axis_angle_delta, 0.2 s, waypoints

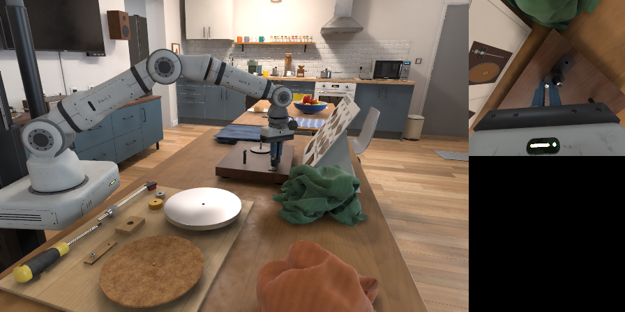R 753 158 61, 0 0 -100, -85 -52 0, 8. Base. Camera 649 -790 401, -4 94 -33, 100 5 2

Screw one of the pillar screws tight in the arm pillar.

position: 0.0 0.0 0.1; rotation: 0.00 0.00 -1.00 24.6; gripper: 0.5
base: 0.0 0.0 0.0
